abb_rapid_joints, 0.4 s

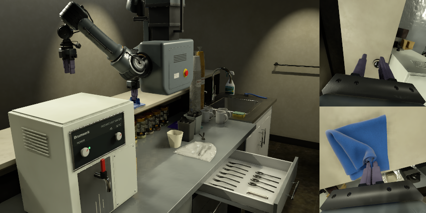R joints 116 33 -118 133 -66 7 13, 346 -146 1196, 0 0 -100, -13 -99 0, 6. L joints 153 39 -135 106 -80 44 -131, 443 289 1431, 0 0 -100, -100 6 0, 36. Torso joints 631. Base. Camera -846 1318 1667, 54 -80 -27, -83 -56 -2
T_ROB_R: MoveAbsJ [116.3,33.1,-118.1,132.5,-66.1,7.4,12.9], vmax, fine, tool0;
T_ROB_R: g_MoveTo 6.2;
T_ROB_L: MoveAbsJ [153.1,39.0,-135.2,106.4,-80.1,43.6,-131.3], vmax, fine, tool0;
T_ROB_L: g_MoveTo 36.1;
Set_torso [630.9];
Set_base [0.0,0.0,0.0];

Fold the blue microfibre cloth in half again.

T_ROB_R: MoveAbsJ [119.9,25.8,-112.1,128.6,-66.6,15.9,18.8], vmax, fine, tool0;
T_ROB_R: g_MoveTo 3.7;
Set_base [-0.1,0.0,0.0];
